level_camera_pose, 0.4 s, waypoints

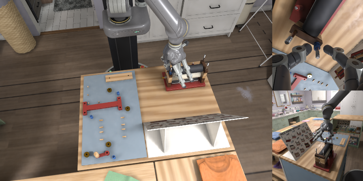R 154 885 700, 0 100 -4, 61 -3 -79, 25, tips 0 -25 175, 30 120 161, 0 23 178, -30 124 158. Base. Camera 1055, -3 84 54, 100 4 0
R539721425500600496561497421025t500500500i500500500m500500500r500500500 B500500500

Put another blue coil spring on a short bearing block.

R539711425500600497561498421026i500501498r500501499
